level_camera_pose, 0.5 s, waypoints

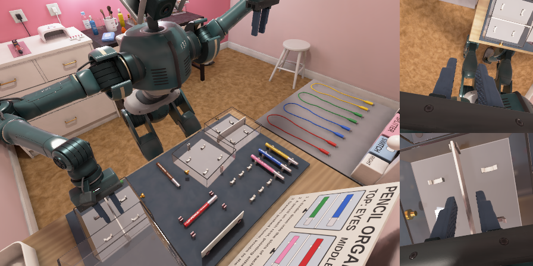R -259 552 250, 22 94 -26, -76 0 -66, 28. L 192 244 741, 0 100 0, -76 0 -65, 28. Base. Camera 599, -2 70 71, 100 3 0
R435638312522594474424500434028 L548561435500600500424500435028 B500500500

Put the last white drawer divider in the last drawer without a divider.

R443624314515596476408505460028
